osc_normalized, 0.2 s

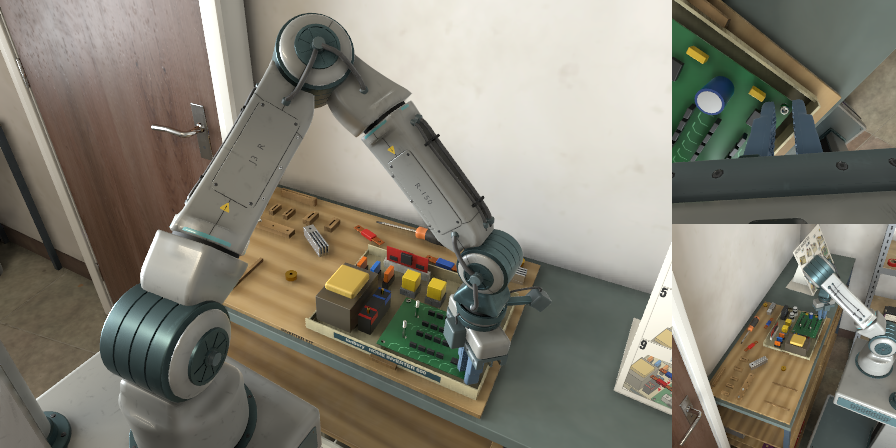R 387 -259 43, 0 0 -100, -70 -72 0, 16. Base. Camera -158 -390 702, 67 47 -57, 56 -83 -2

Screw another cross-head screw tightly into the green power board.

[0.003, 0.000, 0.027, -0.001, 0.000, 0.685, 0.72, 0.000, 0.000, 0.000]
